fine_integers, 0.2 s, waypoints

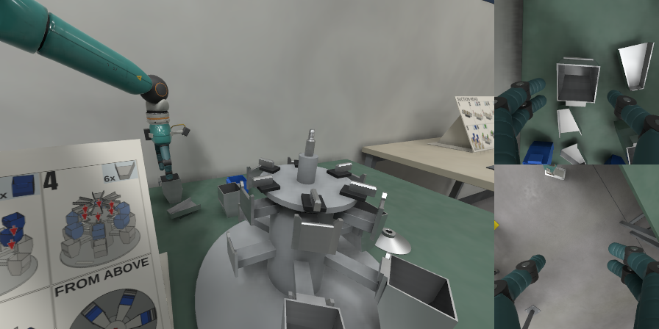R 298 -409 389, -1 0 -100, 97 26 -1, 76, tips 0 -47 145, 12 46 147, -12 46 146. L 506 523 107, 0 1 -100, -50 -87 -1, 75, tips 0 47 146, 12 -45 147, -12 -45 147. Base. Head 30 21. Camera 188 47 324, 81 47 -36, 50 -87 0
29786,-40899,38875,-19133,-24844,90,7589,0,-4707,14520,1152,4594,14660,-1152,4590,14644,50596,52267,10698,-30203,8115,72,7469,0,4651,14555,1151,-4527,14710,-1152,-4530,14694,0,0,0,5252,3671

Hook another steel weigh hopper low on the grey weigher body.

29820,-40900,38844,-19130,-24838,96,7616,0,-4735,14521,1152,4551,14650,-1152,4621,14645,50941,51890,7998,-30108,8228,-20,6595,0,4228,14554,1151,-4173,14710,-1151,-4030,14694,7,-8,-1,5252,3671
